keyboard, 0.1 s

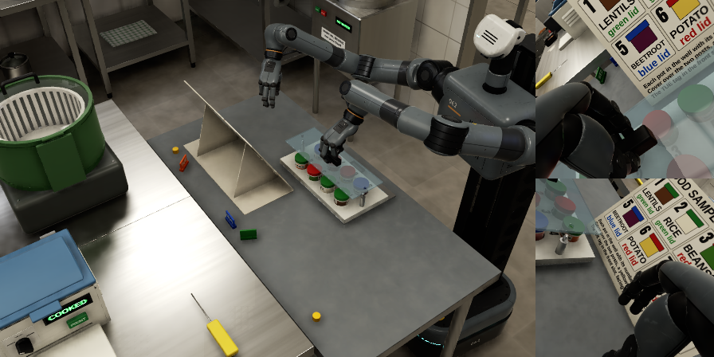R -16 1210 1707, 0 100 0, -33 0 -94, 57, tips 17 9 124, 27 83 124, 6 83 125, -13 40 66. L 169 1226 1409, 0 100 0, 83 0 56, 14, tips 17 -32 123, 25 -63 124, 6 -63 124, -14 -43 56. Base. Camera 1349, -2 68 73, 100 3 0

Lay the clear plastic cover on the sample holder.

L> d1 f2 x14
